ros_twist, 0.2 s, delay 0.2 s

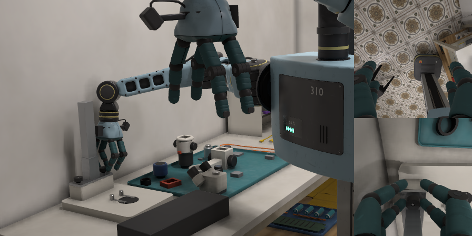R 314 -673 85, 13 6 -99, -47 88 0, 18, tips 18 -16 131, 19 19 131, -19 19 132, -19 -19 132. L 494 237 430, 0 0 -100, 0 -100 0, 112, tips 19 66 131, 19 -66 131, -19 -66 131, -19 66 131. Base. Camera 886 901 567, -45 -87 -20, -88 47 -5

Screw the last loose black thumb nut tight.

right_twist: {linear: {x: 0.000, y: 0.000, z: 0.000}, angular: {x: 0.00, y: 0.00, z: 0.00}}
right_gripper: {position: 0.000}
right_thumb: {thumb_x: 0.000, thumb_y: 0.045, thumb_z: -0.023}
right_index: {index_x: 0.000, index_y: -0.067, index_z: -0.033}
right_middle: {middle_x: 0.000, middle_y: -0.080, middle_z: -0.033}
right_ring: {ring_x: 0.000, ring_y: 0.083, ring_z: -0.033}
left_twist: {linear: {x: 0.000, y: 0.000, z: 0.000}, angular: {x: 0.00, y: 0.00, z: 0.00}}
left_gripper: {position: 0.112}
left_thumb: {thumb_x: 0.000, thumb_y: 0.000, thumb_z: 0.000}
left_index: {index_x: 0.000, index_y: 0.000, index_z: 0.000}
left_middle: {middle_x: 0.000, middle_y: 0.000, middle_z: 0.000}
left_ring: {ring_x: 0.000, ring_y: 0.000, ring_z: 0.000}
cmd_vel: {linear: {x: 0.000, y: 0.000}, angular: {z: 0.00}}
